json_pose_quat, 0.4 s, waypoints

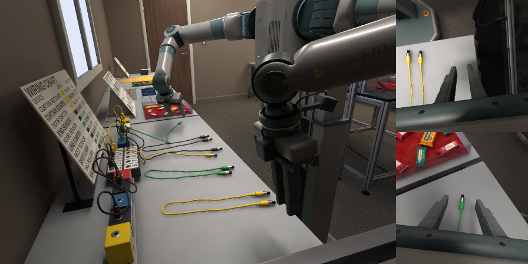R 420 -430 62, -33 -51 -79, -83 56 -2, 64. L 361 497 128, -17 0 -99, 0 100 0, 24. Base. Camera 624 841 447, -22 -90 -36, -96 26 -6
{"right": {"position": [0.420, -0.430, 0.062], "rotation": [0.280, 0.438, -0.839, 0.160], "gripper": 0.064}, "left": {"position": [0.361, 0.497, 0.128], "rotation": [0.086, 0.000, -0.996, 0.002], "gripper": 0.024}, "base": [0.000, 0.000, 0.000]}

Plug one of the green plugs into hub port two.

{"right": {"position": [0.416, -0.436, 0.050], "rotation": [0.299, 0.450, -0.826, 0.161]}}
